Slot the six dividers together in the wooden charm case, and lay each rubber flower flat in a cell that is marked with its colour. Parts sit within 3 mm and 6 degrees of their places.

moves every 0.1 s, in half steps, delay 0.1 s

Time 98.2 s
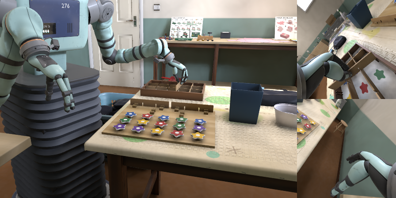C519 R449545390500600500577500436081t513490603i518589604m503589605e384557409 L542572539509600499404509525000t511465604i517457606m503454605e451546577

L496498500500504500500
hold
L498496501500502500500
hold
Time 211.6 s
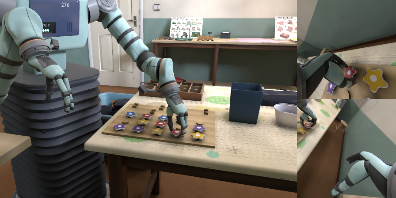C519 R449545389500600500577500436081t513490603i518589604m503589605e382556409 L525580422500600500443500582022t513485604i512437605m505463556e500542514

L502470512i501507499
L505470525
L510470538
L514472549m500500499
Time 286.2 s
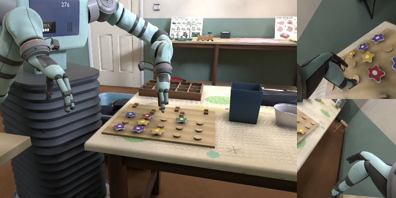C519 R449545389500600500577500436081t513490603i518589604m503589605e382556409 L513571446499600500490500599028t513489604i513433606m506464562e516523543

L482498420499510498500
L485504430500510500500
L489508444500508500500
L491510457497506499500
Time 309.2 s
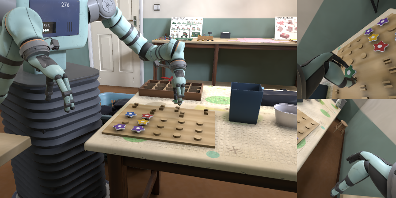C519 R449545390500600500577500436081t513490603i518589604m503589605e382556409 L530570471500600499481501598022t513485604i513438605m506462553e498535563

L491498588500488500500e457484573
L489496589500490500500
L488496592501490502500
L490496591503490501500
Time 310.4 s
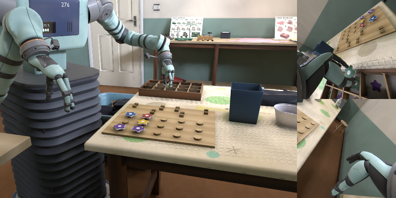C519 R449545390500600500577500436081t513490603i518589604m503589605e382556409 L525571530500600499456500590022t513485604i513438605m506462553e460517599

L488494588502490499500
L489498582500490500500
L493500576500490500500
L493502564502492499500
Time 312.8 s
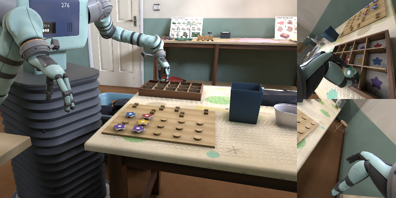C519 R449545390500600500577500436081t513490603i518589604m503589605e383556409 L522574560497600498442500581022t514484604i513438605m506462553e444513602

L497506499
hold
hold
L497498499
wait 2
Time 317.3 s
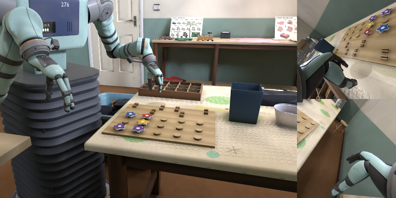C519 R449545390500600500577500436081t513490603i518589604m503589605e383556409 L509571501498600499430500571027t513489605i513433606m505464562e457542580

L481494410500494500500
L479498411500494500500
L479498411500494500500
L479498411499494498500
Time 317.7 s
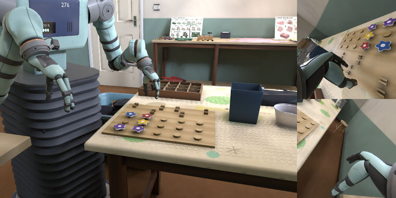C519 R449545389500600500577500436081t513490603i518589604m503589605e383556409 L505571481498600499426499567027t513489605i513433606m505464562e461554560

L478498409499494498500
L478498409500494500500
L480496408500494500500e513516405
L480496408500494500500e541502419
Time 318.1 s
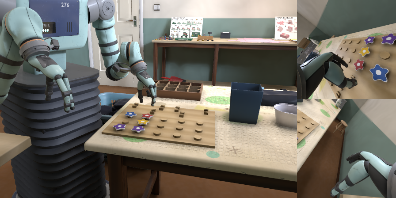C519 R449545389500600500577500436081t513490603i518589604m503589605e383556409 L500571460499600500423499564027t513489605i513433606m505464562e462560538

L481496410500494500500e548494427
L481496414499494498500e548490427
L480500421499494498500e550484434
L484504431500494500500e549480444
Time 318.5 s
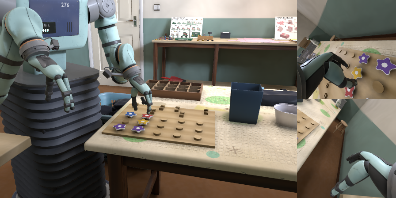C519 R449545389500600500577500436081t513490603i518589604m503589605e383556409 L496572441500600500420500559027t513489605i513433606m505464562e473558522

L487508445498496501500e542480457
L491512459498498501500e534484471
L495510475e527488482
L498506488
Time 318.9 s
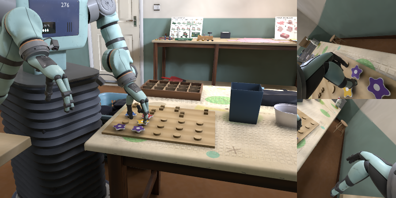C519 R449545389500600500577500436081t513490603i518589604m503589605e383556409 L494574431500600501418500558027t513489605i513433606m505464562e480555515

Le511494499
hold
hold
hold
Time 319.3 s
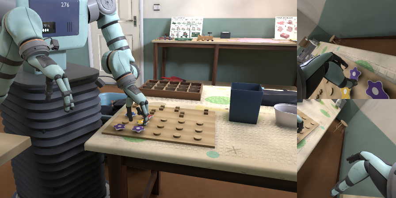C519 R449545389500600500577500436081t513490603i518589604m503589605e382556409 L494575430500600500418500558027t513489605i513433606m505464562e481554515

L498498501500498500500
hold
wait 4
L500498504
hold
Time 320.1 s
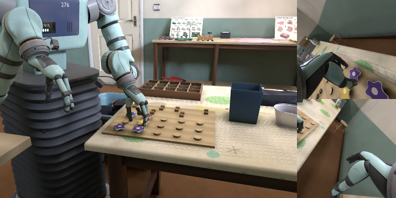C519 R449545389500600500577500436081t513490603i518589604m503589605e382556409 L494575430500600500418500557027t513489605i513433606m505464562e481554515

hold
hold
L503500501t500502500i500498500
L504506500497502499500
L502510499
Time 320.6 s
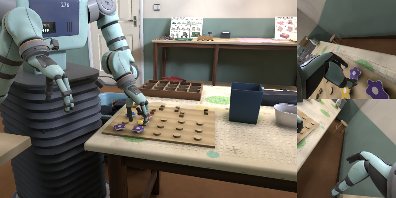C519 R449545389500600500577500436081t513490603i518589604m503589605e382556409 L495576430500600500418500557028t513489605i513433606m505464562e482554515

L501512502
L501514502
L500514500
L500510500
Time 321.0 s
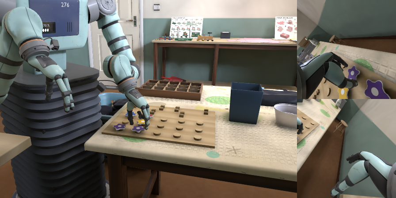C519 R449545389500600500577500436081t513490603i518589604m503589605e382556409 L495579430500600499418501558030t513490605i513432606m505464562e482554517

L499506503
L499502503
hold
hold
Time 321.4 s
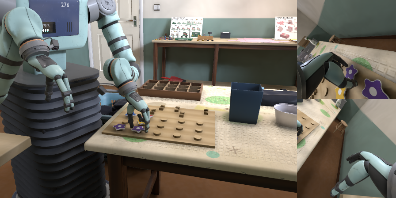C519 R449545389500600500577500436081t513490603i518589604m503589605e382556409 L495581430500600499418501558030t513490605i513432606m505464562e482554517

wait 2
L497496499
L495496499
L495496499
hold
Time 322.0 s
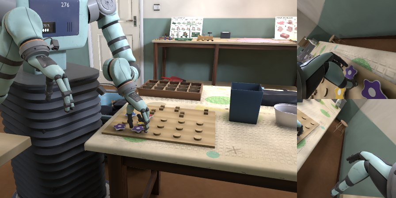C519 R449545389500600500577500436081t513490603i518589604m503589605e382556409 L495581429500600499418501558030t513490605i513432606m505464562e482554516

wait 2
Lt500495500i500505500
hold
Lt500495500i500505500
Lt500495500i500506500
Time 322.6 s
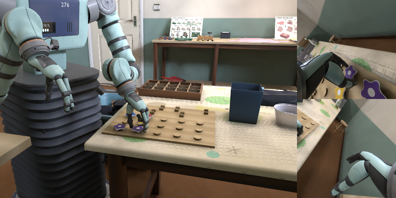C519 R449545389500600500577500436081t513490603i518589604m503589605e382556409 L495581429500600499418501558024t513487605i513436606m505464562e482554516

Lt500499500i500502500
Lt500495499i500506499m500500499
Lt501493498i501508498m500500497
hold
Lt500491499i501508499m500500497
Lm500500497
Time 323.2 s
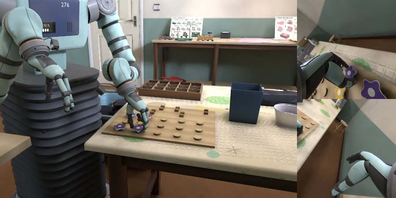C519 R449545389500600500577500436081t513490603i518589604m503589605e382556409 L495581429500600499418501558022t513485604i513438605m505463559e482554516

hold
Lm500500497
Li501509498
L498494501m500500497
L498490501
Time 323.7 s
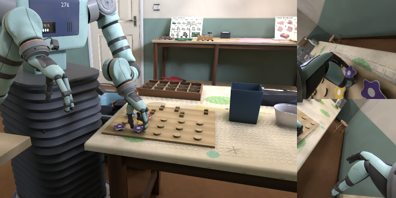C519 R449545389500600500577500436081t513490603i518589604m503589605e382556409 L495581429500600499418501558021t512485605i513438605m506463555e482554516

L499484503e507498496
L501476506t501490499m500499499
L503472514500502500500
L505468525
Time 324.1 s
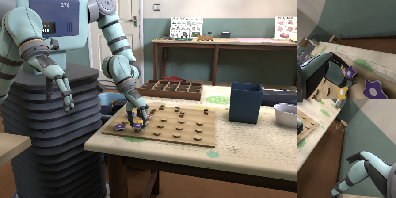C519 R449545389500600500577500436081t513490603i518589604m503589605e383556409 L495577430500600499419501558022t512485605i513439605m506463553e482554517

L507468537500504500500
L512470549500504500500
L514480561502506499500e512498553
L517490573502508499500
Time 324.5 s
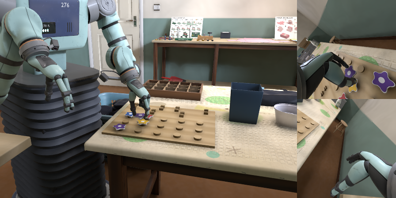C519 R449545389501600500577500436081t513490603i518589604m503589605e383556409 L497571439500600499420501560022t513485605i513438605m506462553e483554525

L519496581500508500500
L523498584501508502500e521480594
L524498586501508502500
L522498587500508500500
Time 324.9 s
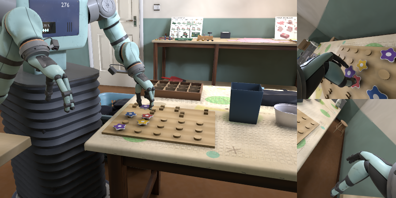C519 R449545389501600500577500436081t513490603i518589604m503589605e382556409 L501570455500600499424500565022t513485605i513438605m506462553e486552541

L520498588502508499500
L520496588502508499500
L518496589500508500500e506430603
L515498591500508500500
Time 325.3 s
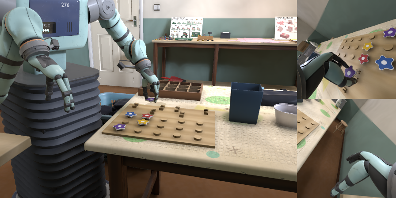C519 R449545389500600500577500436081t513490603i518589604m503589605e382556409 L506570476500600499429501570021t513485605i513438605m506462553e488538570

L515500591501508502500
L514498589501508502500
L514498589502508499500
L514498589502508499500
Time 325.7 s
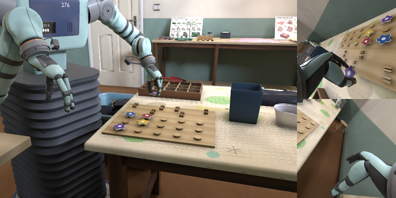C519 R449545390500600500577500436081t513490603i518589604m503589605e383556409 L510570496499600499434500575021t513484605i513439605m506462553e485517590

L514498589500508500500
L512498590500508500500
L510498586500508500500
L509500580500508500500
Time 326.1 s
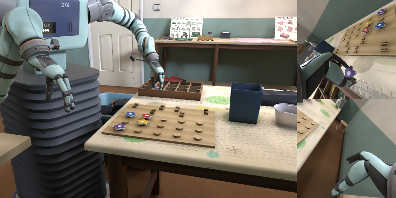C519 R449545390500600500577500436081t513490603i518589604m503589605e383556409 L513570516499600499439500579021t513484605i513439605m506462553e479494600

L507504568500506500500
L505506553502504499500
L503506537502502499500
L500502523
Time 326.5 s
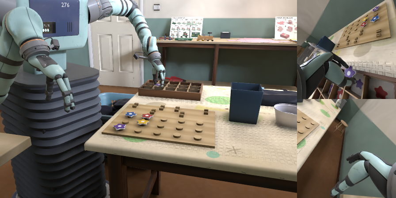C519 R449545390500600500577500436081t513490603i518589604m503589605e383556409 L515572530499600499443500582021t513484605i513439605m506462553e476483602

L498500513
hold
hold
hold
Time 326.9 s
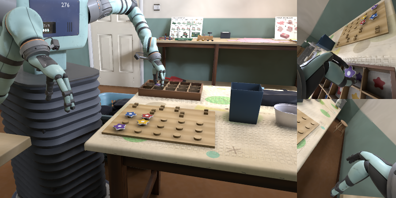C519 R449545390500600500577500436081t513490603i518589604m503589605e383556409 L515572532499600500443500582021t513484605i513439605m506462553e476482602

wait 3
Lt502491498i500508499
L497496499
hold
hold
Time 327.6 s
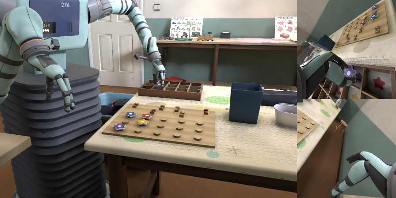C519 R449545390500600500577500436081t513490603i518589604m503589605e383556409 L515572532499600500443500582021t514484604i512438605m506462553e476482602

L495500499499500503500
L493504500
L494504501499498505500t499493499
L492504502499496505500
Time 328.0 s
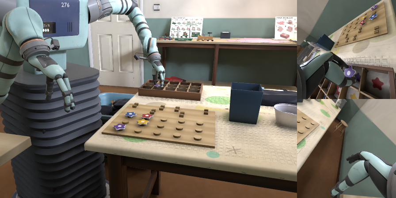C519 R449545390500600500577500436081t513490603i518589604m503589605e383556409 L514573532496600499442499581021t514484604i512438605m506462553e477482602

L494506501499498503500
L497504499
hold
L498498501
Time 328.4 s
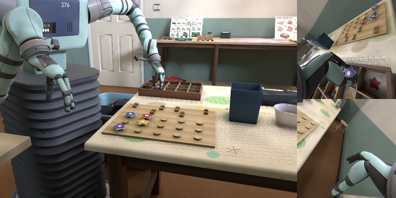C519 R449545390500600500577500436081t513490603i518589604m503589605e383556409 L514575532495600498441498581021t513484604i512438605m506462553e477483601

hold
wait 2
L498496501499502498500
L499496503500504496500
L498496501500504496500
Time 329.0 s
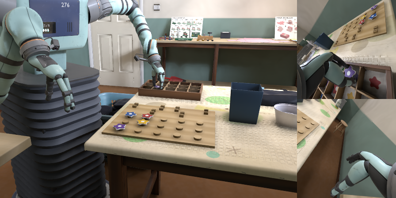C519 R449545390500600500577500436081t513490603i518589604m503589605e383556409 L514575533496600498443499582021t513484604i512438605m506462553e477483602

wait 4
L498498501t500496499i501505499
Lt500501500i500501500
Li500499500
Lt500501500i500498500
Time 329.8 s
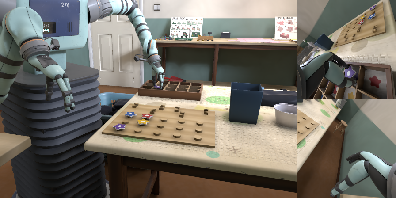C519 R449545390500600500577500436081t513490603i518589604m503589605e383556409 L514575533497600498443500582023t513486604i512438605m506462553e477483602

Lt500501500i500497500
Lt500503500i500497500
Li500497500m500500501
Lt500501500m500501504
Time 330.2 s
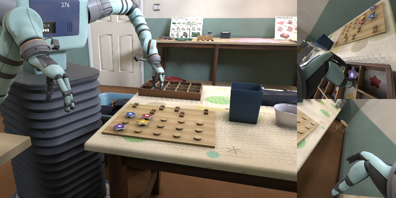C519 R449545390500600500577500436081t513490603i518589604m503589605e383556409 L514575533497600498443500582026t513487604i512435605m506462553e477483602

Lt500501500m500501504
hold
Lt500502500
hold
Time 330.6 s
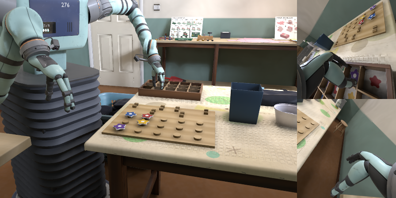C519 R449545390500600500577500436081t513490603i518589604m503589605e383556409 L514575533497600498443500582027t513488604i512433605m505463557e477483602

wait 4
L497490499
L497482499t501503500
L496478493500498500500t500501500m500500502
L498478485500496500500t500499500m500500503
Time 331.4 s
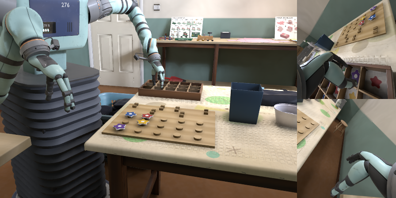C519 R449545390500600500577500436081t513490603i518589604m503589605e383556409 L514572532497600498443500582028t513489604i512433605m505463558e476481602

L496486470500492500500m500500504
L494492453500490500500
L494494441499488498500
L493496432501486497500m500500501
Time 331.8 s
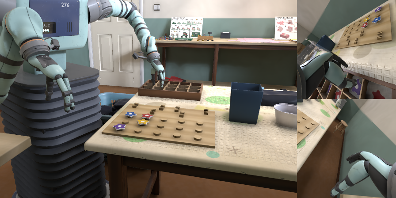C519 R449545390500600500577500436081t513490603i518589604m503589605e383556409 L513571523498600498437500578027t513488604i512433605m505463562e475492602

L492498422502482499500
L490496414500480500500
L487494413500482500500
L484494415500482500500
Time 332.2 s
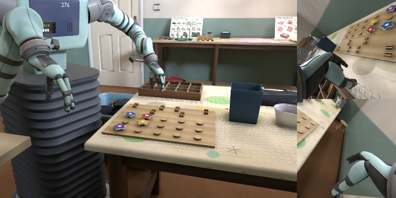C519 R449545390500600500577500436081t513490603i518589604m503589605e383556409 L512571504498600498426500568027t513488604i512433605m505464562e480516593

L485494417499480498500
L485494414501480497500
L484496415502482499500
L481498419502482499500
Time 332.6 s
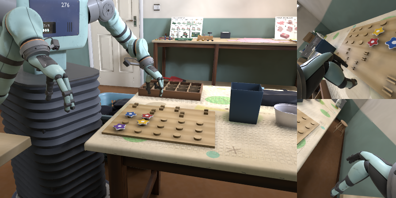C519 R449545390500600500577500436081t513490603i518589604m503589605e383556409 L509571485499600498417500556027t513488604i512433605m505464562e483539573

L480500417502480499500
L479500415500480500500
L478500421499482498500
L479504431501486497500
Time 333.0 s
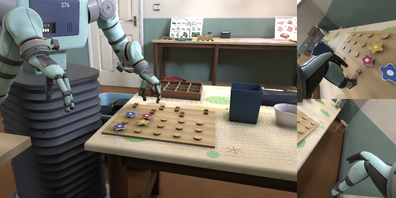C519 R449545389500600500577500436081t513490603i518589604m503589605e383556409 L504572467500600499410500543027t513488604i512433605m505464562e478554547

L483508445502488499500
L485510462500490500500e491510452
L490508478
L496504489499498498500
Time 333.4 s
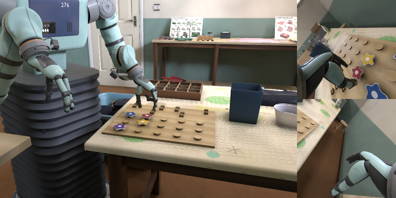C519 R449545389500600500577500436081t513490603i518589604m503589605e383556409 L501574457500600500407500536027t513488604i512433605m505464562e475557536

L498502497
hold
hold
hold
hold
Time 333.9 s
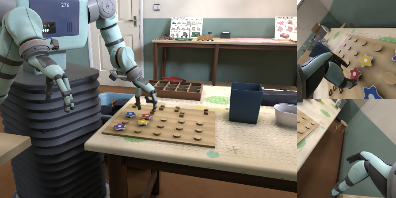C519 R449545389500600500577500436081t513490603i518589604m503589605e383556409 L501575457501600499407501536027t513488604i512433605m505464562e475557535

hold
hold
hold
L499498503
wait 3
L502500499t500502500i501498500
L502506499501500502500
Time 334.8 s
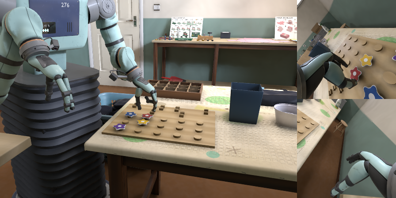C519 R449545389500600500577500436081t513490603i518589604m503589605e383556409 L501575457501600499407501536027t513488604i512433605m505464562e476557536

L502512499
L501514497i500499500
L500514500
L500514500
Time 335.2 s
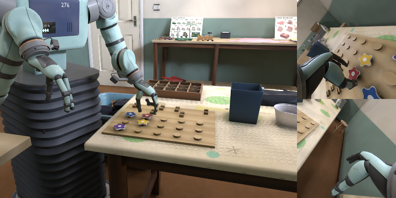C519 R449545389500600500577500436081t513490603i518589604m503589605e383556409 L502578456500600500407500536030t513490604i513431605m505464562e476557536

L500512500
L500508500
hold
hold
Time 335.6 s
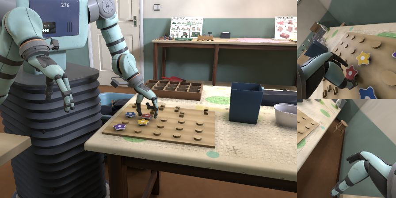C519 R449545389500600500577500436081t513490603i518589604m503589605e383556409 L502581456500600500407500536030t513490604i513431605m505464562e477557537

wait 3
Lt500495500i500505500
hold
Lt500495500i500505500
Lt500496500i500505500
